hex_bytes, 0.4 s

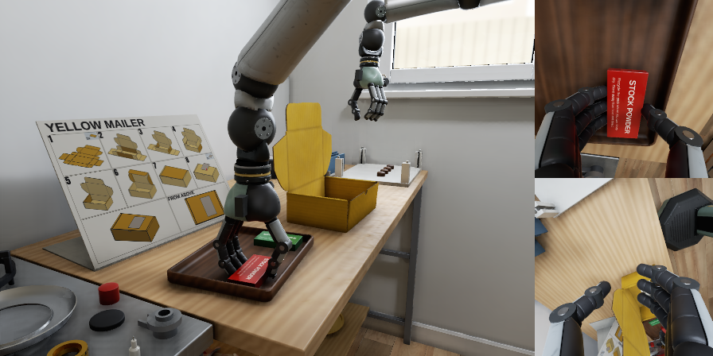R 307 43 1203, -8 99 -12, 63 -4 -78, 36, tips 0 -27 145, 23 26 146, 0 26 147, -23 26 146. L -25 273 596, 0 100 -1, 93 0 -37, 43, tips 0 32 145, 23 -29 146, 0 -29 147, -23 -29 147. Base. Camera 1138, 0 20 98, 100 1 0

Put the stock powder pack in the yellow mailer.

800800800800800800B818008008008008008008008008008008008008007FA707800800800C638007EB7FB8008127FA8008177FD800800800800800800
